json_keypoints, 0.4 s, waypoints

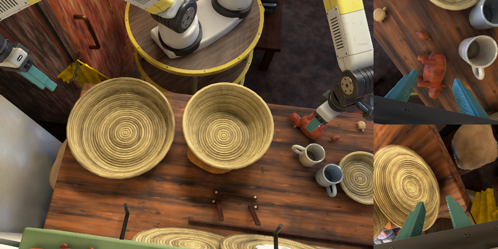R 85 -635 195, 40 23 -89, -78 -44 -46, 42. L 662 -17 94, 0 0 -100, -1 -100 0, 68. Camera 694 -569 1022, -28 21 -93, 61 79 0
{"right": {"points": [38.0, -662.5, 301.9, 109.5, -621.7, 209.3, 61.5, -648.7, 181.0]}, "left": {"points": [662.3, -16.9, 213.9, 661.7, -60.5, 93.9, 662.7, 27.0, 94.0]}}

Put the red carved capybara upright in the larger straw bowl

{"left": {"points": [661.6, -15.7, 136.7, 661.0, -59.3, 16.7, 661.9, 28.2, 16.8]}}
